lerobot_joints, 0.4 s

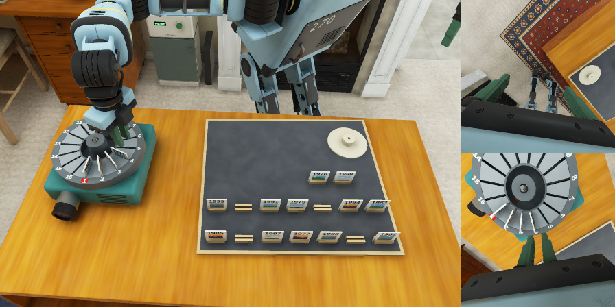R joints 105 123 -79 93 -86 94 -60, 148 -723 178, 0 0 -100, -50 86 0, 15. L joints 124 37 -75 114 108 -106 80, 407 145 284, 0 0 -100, 0 -100 0, 110. Torso joints 440. Base. Camera 736 -804 818, -50 34 -80, 56 83 0
{"right_j1.pos": 105.2, "right_j2.pos": 123.4, "right_j3.pos": -79.4, "right_j4.pos": 93.5, "right_j5.pos": -85.9, "right_j6.pos": 94.1, "right_j7.pos": -59.7, "right_grip.pos": 14, "left_j1.pos": 123.9, "left_j2.pos": 37.0, "left_j3.pos": -75.0, "left_j4.pos": 113.5, "left_j5.pos": 107.6, "left_j6.pos": -105.9, "left_j7.pos": 80.3, "left_grip.pos": 100, "t1.pos": 440.5, "forward.pos": 0.0, "left.pos": 0.0, "turn_left.pos": 0.0}

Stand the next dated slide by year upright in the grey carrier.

{"right_j1.pos": 104.4, "right_j2.pos": 121.4, "right_j3.pos": -76.9, "right_j4.pos": 106.0, "right_j5.pos": -84.1, "right_j6.pos": 94.4, "right_j7.pos": -49.6, "right_grip.pos": 13, "left_j1.pos": 124.5, "left_j2.pos": 36.9, "left_j3.pos": -74.6, "left_j4.pos": 113.5, "left_j5.pos": 107.9, "left_j6.pos": -106.3, "left_j7.pos": 80.5, "left_grip.pos": 100, "t1.pos": 437.8, "forward.pos": -0.1, "left.pos": -0.1, "turn_left.pos": 0.0}
